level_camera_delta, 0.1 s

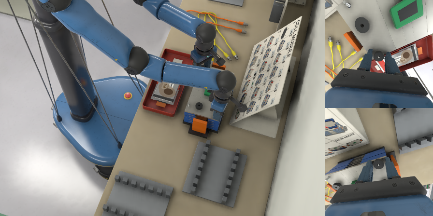R 196 1555 839, 0 100 0, -46 0 -89, 37. L 138 1556 1049, 0 100 0, -84 0 -54, 37. Base. Camera 1677, -1 87 48, 100 2 0

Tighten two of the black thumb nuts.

R500500500500500500463 L500500500500500500463 B500500500
